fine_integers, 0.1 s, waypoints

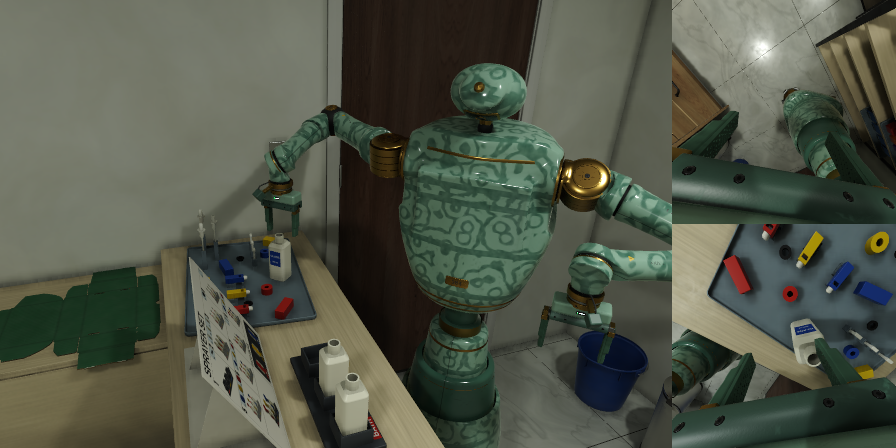R 153 -521 1051, 1 1 -100, -1 -100 -1, 76. L 270 282 992, 0 0 -100, 0 -100 0, 110. Base. Camera 1286 196 1694, -82 -39 -42, -44 90 1
15323,-52093,105066,-31332,219,-121,7590,26959,28228,99188,31415,3,-3,11000,0,0,0

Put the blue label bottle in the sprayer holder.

12307,-54816,104542,-31392,-218,-45,7590,26972,28187,99196,31416,1,-8,11000,29,13,-1
